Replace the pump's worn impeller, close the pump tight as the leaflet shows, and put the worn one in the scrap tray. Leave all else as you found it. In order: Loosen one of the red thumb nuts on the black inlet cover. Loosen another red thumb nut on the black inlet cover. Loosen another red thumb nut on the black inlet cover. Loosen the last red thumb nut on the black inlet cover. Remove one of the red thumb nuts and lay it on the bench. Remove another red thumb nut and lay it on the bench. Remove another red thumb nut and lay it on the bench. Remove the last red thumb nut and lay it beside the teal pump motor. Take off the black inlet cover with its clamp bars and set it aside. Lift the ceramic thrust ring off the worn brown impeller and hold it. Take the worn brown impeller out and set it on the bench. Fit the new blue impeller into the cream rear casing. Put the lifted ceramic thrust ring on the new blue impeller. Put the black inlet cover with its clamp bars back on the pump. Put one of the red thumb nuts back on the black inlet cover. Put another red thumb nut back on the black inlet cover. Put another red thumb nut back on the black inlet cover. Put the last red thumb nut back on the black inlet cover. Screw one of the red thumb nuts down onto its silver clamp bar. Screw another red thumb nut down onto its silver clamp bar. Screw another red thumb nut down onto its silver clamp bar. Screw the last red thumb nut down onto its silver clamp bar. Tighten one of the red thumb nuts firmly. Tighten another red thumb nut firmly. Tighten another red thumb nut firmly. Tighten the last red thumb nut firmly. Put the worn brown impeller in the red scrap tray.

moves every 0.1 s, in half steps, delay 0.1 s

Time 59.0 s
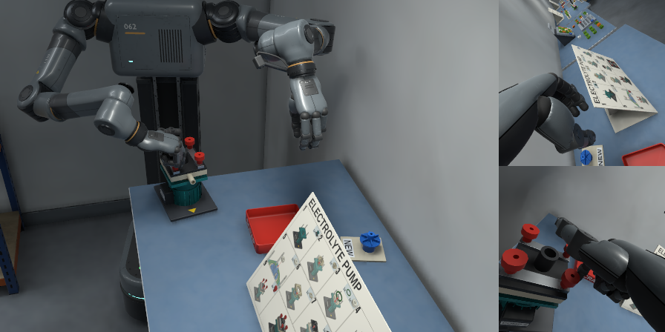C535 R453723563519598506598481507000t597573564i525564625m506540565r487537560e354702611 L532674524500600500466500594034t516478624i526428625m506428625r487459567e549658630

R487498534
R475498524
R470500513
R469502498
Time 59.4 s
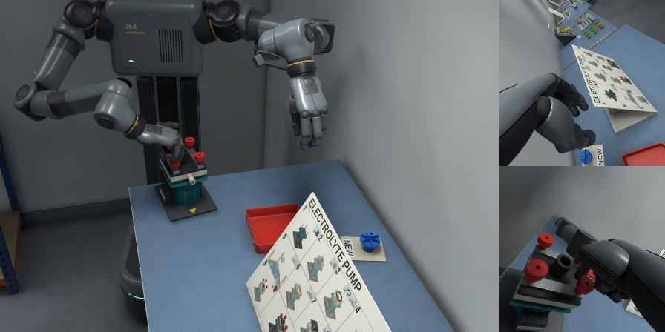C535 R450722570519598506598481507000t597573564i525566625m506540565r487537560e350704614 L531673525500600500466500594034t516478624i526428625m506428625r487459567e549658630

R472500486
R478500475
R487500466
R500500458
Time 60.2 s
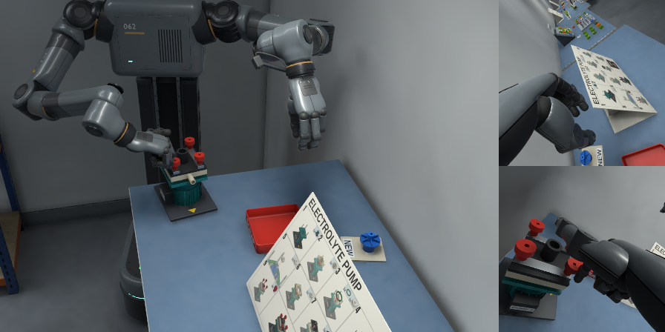C535 R448723561519598507598481507000t597573564i525561624m506540565r487537560e352701611 L531674524500600500466500594034t516478624i526428625m506428625r487459567e549658629

R531498516 L501498504
R522498525
R513500534
R500500540 L498498502
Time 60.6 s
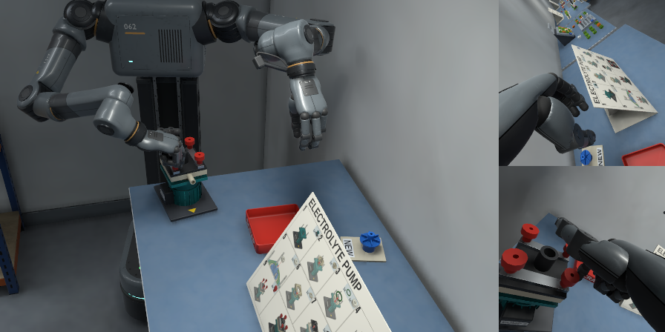C535 R452722563519598506598481507000t597573564i525564625m506540565r487537560e354702611 L531674524500600500466500594034t516478624i526428625m506428625r487459567e549658630

R489498536
R477500526
R470500513
R464500501
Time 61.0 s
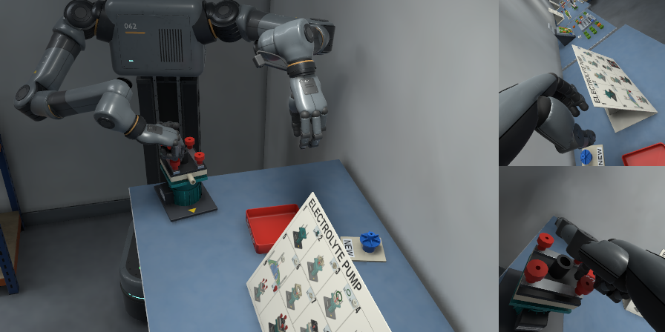C535 R450722570519598506598481507000t597573564i525565625m506540565r487537560e350704614 L531674525500600500466500594034t516478624i526428625m506428625r487459567e549658630

R464500491
R472500478
R483500464
R500500460
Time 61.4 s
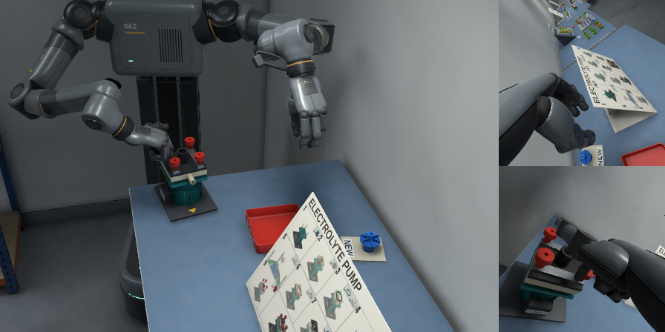C535 R443722567519598506598481507000t597573564i525563624m506540565r487537560e346703616 L531674525500600500466500594034t516478624i526428625m506428625r487459567e549658630

R517502461
R530502471
R536502483 L502500502
R525500494
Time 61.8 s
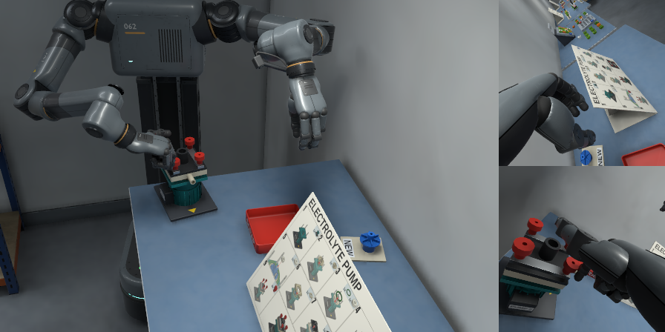C535 R447723560519598507598481507000t597573564i525563624m506540565r487537560e351701612 L531674525500600500466500594034t516478624i526428625m506428625r487459567e549658629

hold
R498500500 L498498500
hold
hold
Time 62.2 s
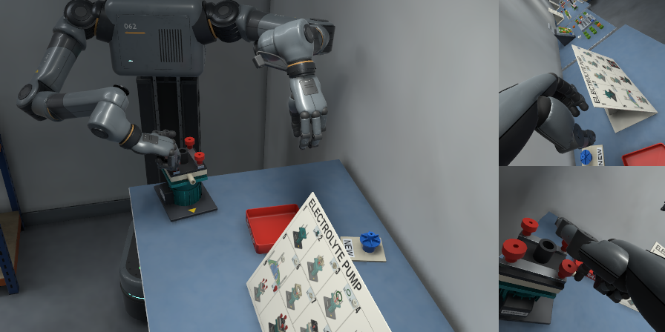C535 R449723559519598506598481507000t597573564i525563624m506540565r487537560e353701610 L531674525500600500466500594034t516478624i526428625m506428625r487459567e549658630

L500500500
R507498507
R517498520
R520498527
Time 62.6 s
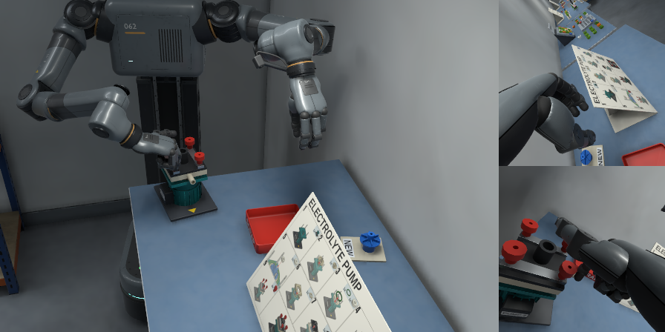C535 R450723560519598506598481507000t597573564i525563624m506540565r487537560e353701610 L531674525500600500466500594034t516478624i526428625m506428625r487459567e549658629

R515498532
R505500536e487504508
R493500537e479502511
R482498531
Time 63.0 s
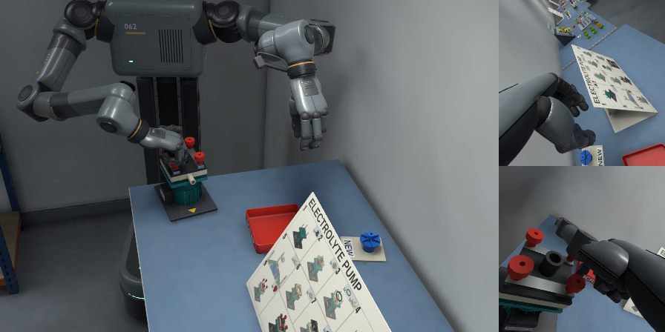C535 R453723566518598506598481507000t597573564i525565625m506540565r487537560e353702611 L532674525500600500466500594034t516478624i526428625m506428625r487459567e549658629

R473498520
R468500505
R468502491
R475500479
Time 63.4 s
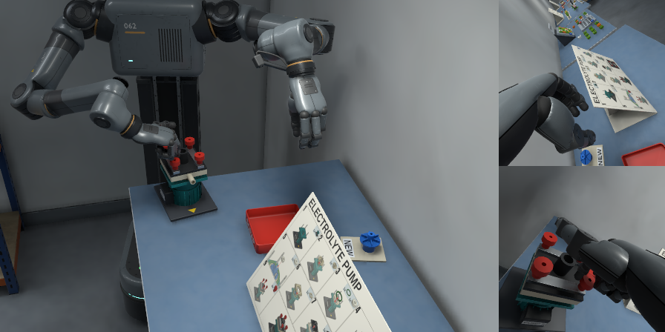C535 R447722570519598506598481507000t597573564i525565625m506540565r487537560e347703615 L531674525500600500466500594034t516478624i526428625m506428625r487459567e549658630

R483500470
R490500459
R498500448
R516504457
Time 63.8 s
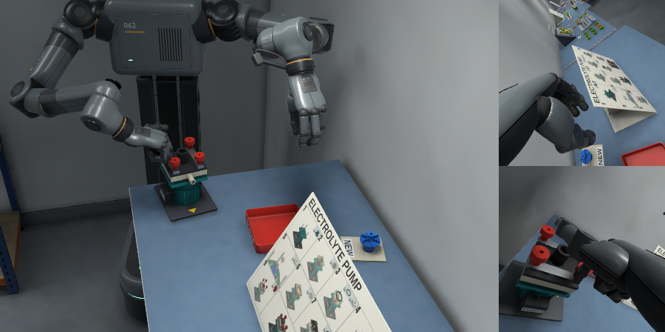C535 R443722565519598506598481508000t597573564i525560624m506540565r487537560e347702614 L531673525500600500466500594034t516478624i526428625m506428625r487459567e549658630

R535504475
R533502491 L503498504
R516498500
hold
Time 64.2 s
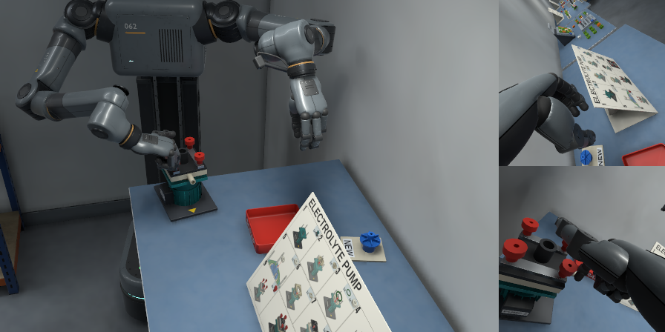C535 R449723560518598507598481508000t597573564i525563624m506540565r487537560e353700610 L532674525500600500466500594034t516478624i526428625m506428625r487459567e549658629

R496500499
hold
hold
R500482500
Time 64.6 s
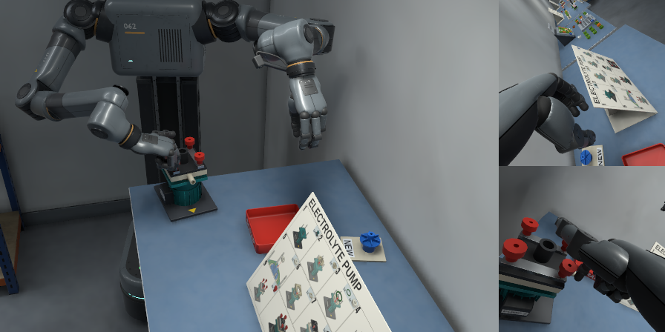C535 R449723559519598506598481507000t597573564i525563624m506540565r487537560e353700610 L531674525500600500466500594034t516478624i526428625m506428625r487459567e549658630

R502464502
R522456509
R545462520
R565482527 L500500500
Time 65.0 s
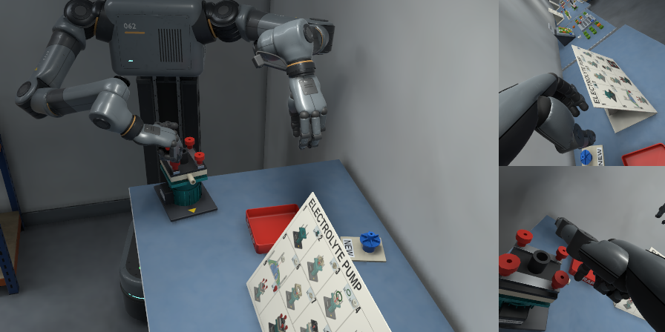C535 R452715561519598506598481507000t597573564i525563624m506540565r487537560e354698608 L531674525500600500466500594034t516478624i526428625m506428625r487459567e549658630

R569504528
R550526521
R526538510
R509536505
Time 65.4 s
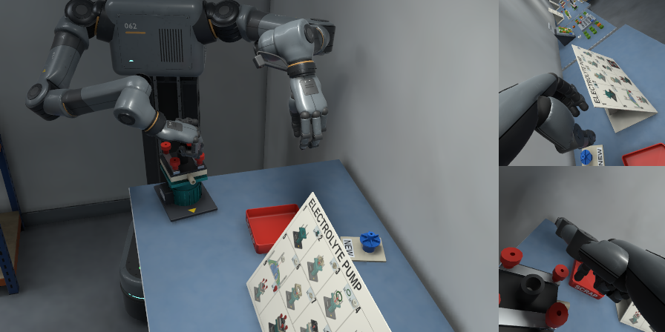C535 R465718566518598507598481507000t597573564i525563624m506540565r487537560e361699606 L531674525500600500466500594034t516478624i526428625m506428625r487459567e549658630

R500528502
hold
R500504500
hold
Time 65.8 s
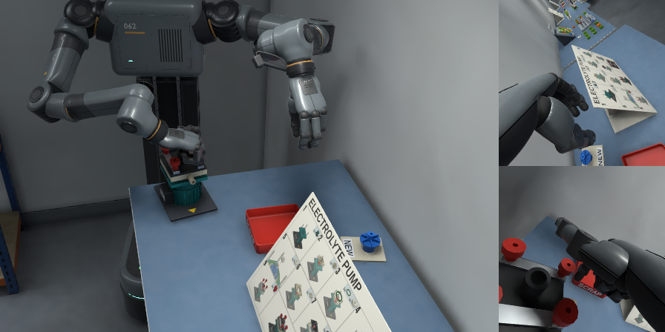C535 R465723566519598506598481507000t597573564i525563624m506540565r487537560e362701608 L531674525500600500466500594034t516478624i526428625m506428625r487459567e549658629

hold
R510498515
R520496527
R519496534
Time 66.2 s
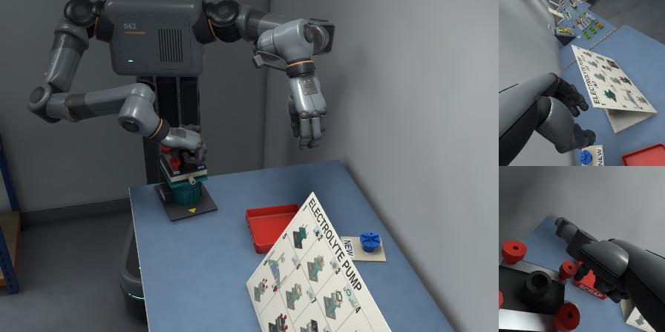C535 R467723568519598506598481507000t597573564i525563624m506540565r487537560e362701608 L531674525500600500466500594034t516478624i526428625m506428625r487459567e549658629

R513498534
R500500538
R487498532
R475498524
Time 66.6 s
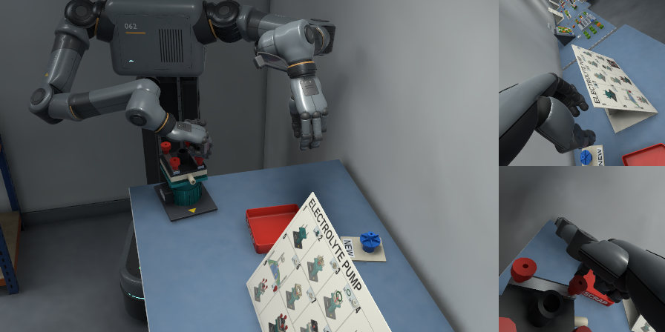C535 R469722575519598506598481507000t597573564i525565625m506540565r487537560e361703609 L532674525500600500466500594034t516478624i526428625m506428625r487459567e549658629

R470500513
R464502501
R462500491
R470500476
